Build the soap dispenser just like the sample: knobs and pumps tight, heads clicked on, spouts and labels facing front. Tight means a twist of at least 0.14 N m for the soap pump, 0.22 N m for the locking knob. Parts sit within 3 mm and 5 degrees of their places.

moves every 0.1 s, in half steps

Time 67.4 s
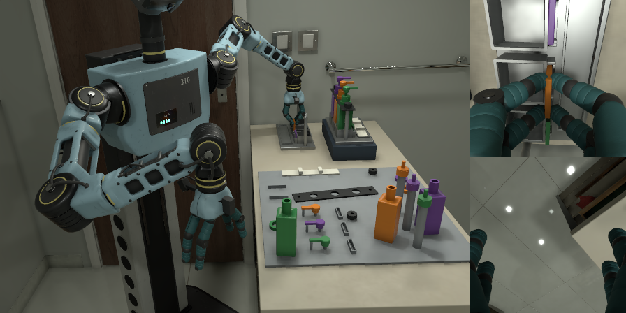C525 R485635429500600500565500576112t519434631i519566631m481566631r481434631e414608430 L557663675503600500400503500000t519509630i519493631m481492630r481508630e497565648

hold
L498500499
hold
L498502499
hold
L497504501
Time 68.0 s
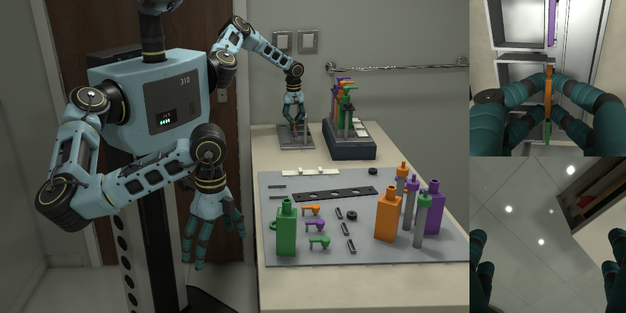C525 R485635429500600500565500576112t519434631i519566631m481566631r481434631e414608430 L557663675503600500400503499000t519509630i519493631m481492630r481508630e497565648

hold
L497506501
L498498499
hold
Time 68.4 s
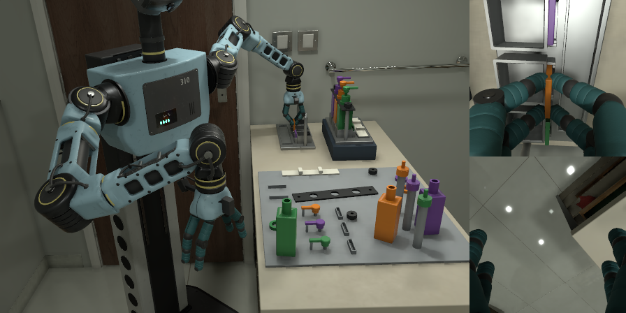C525 R484635429500600500565500576112t519434631i519566631m481566631r481434631e414608430 L557663675503600500400503499000t519509630i519493631m481492630r481508630e497566648

hold
hold
L497500501
hold
hold
Li500526483m500518491r500482491
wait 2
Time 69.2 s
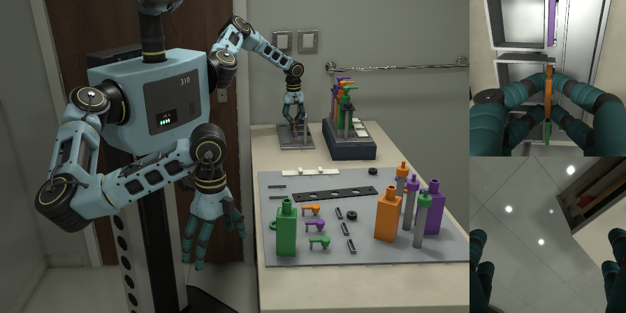C525 R485635429500600500565500576112t519434631i519566631m481566631r481434631e414608430 L557663675503600500400503499000t519509630i519493631m481492630r481508630e497565648

hold
L497502501
hold
L497500501
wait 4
L497502501
hold
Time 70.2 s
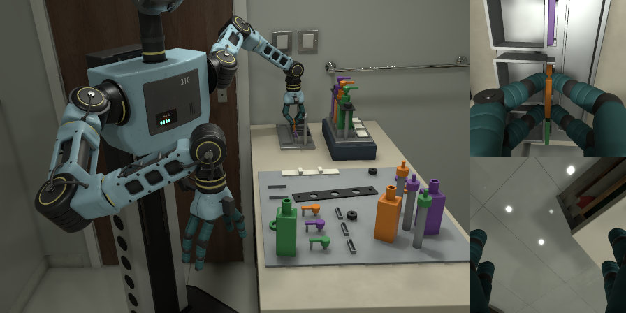C525 R485635429500600500565500576112t519434631i519566631m481566631r481434631e414608430 L557663676503600500400503499000t519509630i519493630m481492630r481508630e497566648

L499500502
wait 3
L498502499
hold
hold
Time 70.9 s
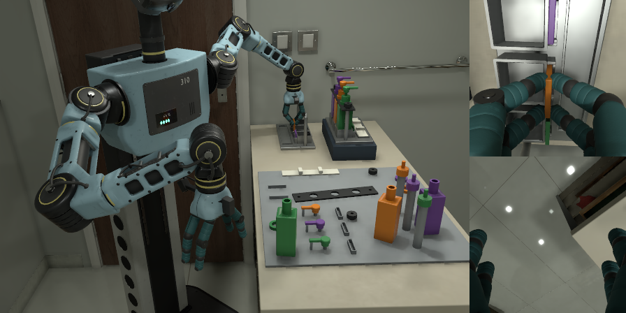C525 R485635429500600500565500576112t519434631i519566631m481566631r481434631e414608430 L557663676503600500400503499000t519509630i519493630m481492630r481508630e498566648

L497500501
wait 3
L498502499
hold
L497498501
L499498502
hold
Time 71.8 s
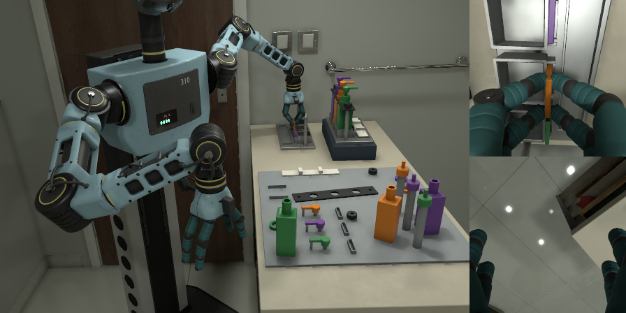C525 R485635429500600500565500576112t519434631i519566631m481566631r481434631e414608430 L557663676503600500400503499000t519509630i519493631m481492630r481508630e497566648

L499496497
hold
hold
hold
L498500499
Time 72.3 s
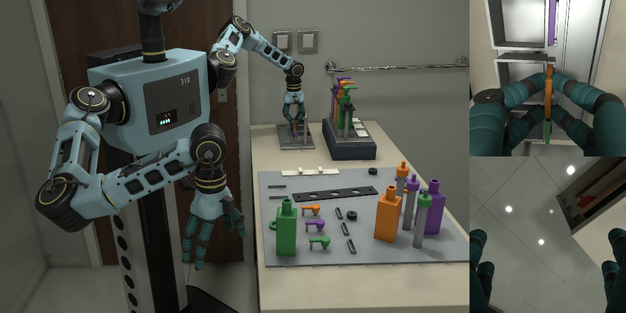C525 R485635429500600500565500576112t519434631i519566631m481566631r481434631e414608430 L557663676503600500400503499000t519509630i519493631m481492630r481508630e497565648

L498502499
hold
L498502499
hold
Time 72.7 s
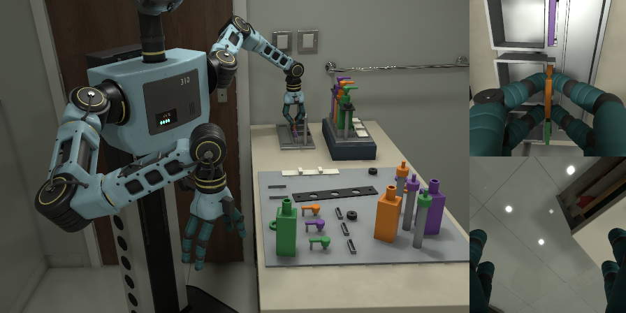C525 R485635429500600500565500576112t519434631i519566631m481566631r481434631e414608430 L557663675503600500400503499000t519509630i519493630m481492630r481508630e498565648

L498502499
hold
L496500500
L496498500
hold
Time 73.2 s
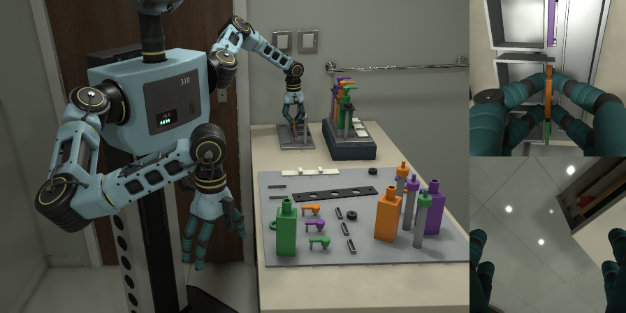C525 R485635429500600500565500576112t519434631i519566631m481566631r481434631e414608430 L557663675503600500400503499000t519509630i519493631m481492630r481508630e497565648

L497496503
L496496505t500484492i500527482
L497498503
hold
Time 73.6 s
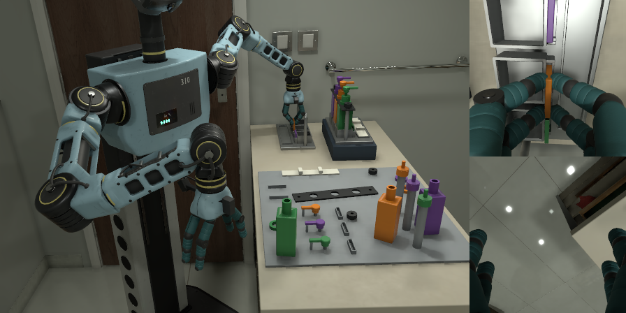C525 R485635429500600500565500576112t519434631i519566631m481566631r481434631e414608430 L557663676503600500400503499000t519509630i519493630m481492630r481508630e497565648

L498502499
hold
L497502501
L496502500
L496502499
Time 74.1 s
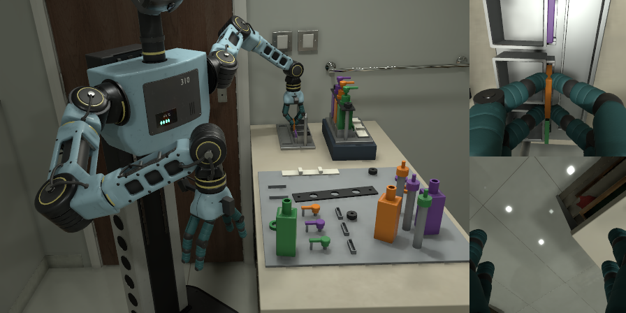C525 R485635429500600500565500576112t519434631i519566631m481566631r481434631e414608430 L557663676503600500400503499000t519509630i519493630m481492630r481508630e497566648

L498500499
L501498503
hold
L501496498
